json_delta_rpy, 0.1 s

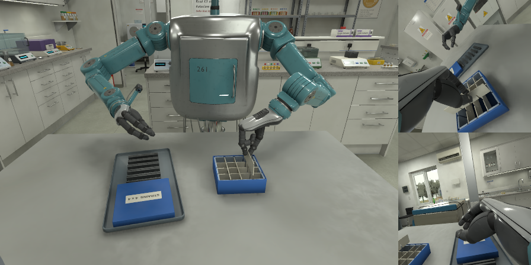R 550 -158 151, 29 83 -48, 93 -12 36, 11, tips 15 34 125, 21 60 126, 4 60 125. L 519 124 89, 5 -9 -99, -24 96 -10, 0, tips 15 -40 124, 17 -53 126, 7 -44 65. Base. Camera 1146 47 438, -90 -9 -42, -10 99 0

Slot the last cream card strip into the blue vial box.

{"left": {"position": {"x": -0.7, "y": 0.0, "z": -1.7}, "rotation": {"roll": -0.1, "pitch": 0.1, "yaw": 0.2}}}
